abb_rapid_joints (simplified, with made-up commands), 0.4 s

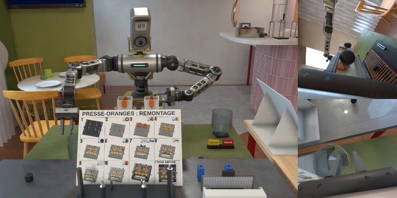R joints 93 35 -106 49 92 -50 17, 697 -332 190, 53 0 -85, 0 -100 0, 31. L joints -2 78 -35 131 165 -38 162, 268 106 224, 8 -100 -4, -12 3 -99, 41. Torso joints 351. Base. Camera 1909 116 762, -95 -3 -31, -3 100 -2
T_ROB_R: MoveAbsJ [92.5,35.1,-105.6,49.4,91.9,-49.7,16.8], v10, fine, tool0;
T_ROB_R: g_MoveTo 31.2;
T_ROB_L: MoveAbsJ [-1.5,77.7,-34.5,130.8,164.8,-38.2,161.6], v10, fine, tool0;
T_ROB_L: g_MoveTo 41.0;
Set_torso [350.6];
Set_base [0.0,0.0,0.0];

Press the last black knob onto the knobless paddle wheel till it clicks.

T_ROB_R: MoveAbsJ [92.5,35.2,-105.6,49.5,91.8,-49.6,16.9], v10, fine, tool0;
T_ROB_L: MoveAbsJ [-32.4,65.3,-12.6,137.1,161.3,-26.5,153.7], v400, fine, tool0;
T_ROB_L: g_MoveTo 32.1;
Set_torso [351.5];
Set_base [0.1,0.0,0.0];
